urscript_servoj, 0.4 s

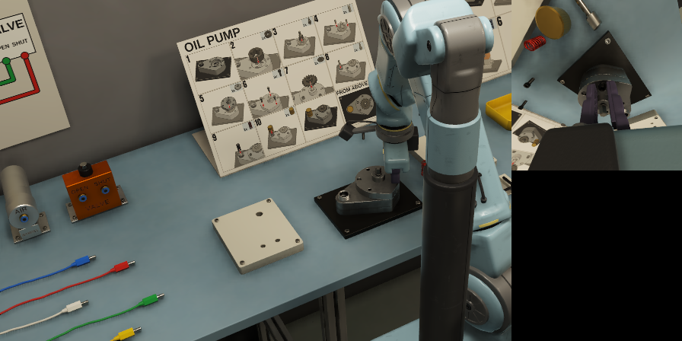R joints -16 19 -30 128 4 43 83, 426 -60 73, 0 0 -100, -87 49 0, 14. Torso joints 437. Camera -518 540 972, 75 -25 -61, -40 -91 -12
servoj([-0.2764, 0.3254, -0.5212, 2.2347, 0.0763, 0.7457, 1.4496])
rq_move(207)
set_torso([0.437])

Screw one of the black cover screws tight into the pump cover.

servoj([-0.0958, 0.2970, -0.2842, 2.2391, -0.0483, 0.7243, 0.6758])
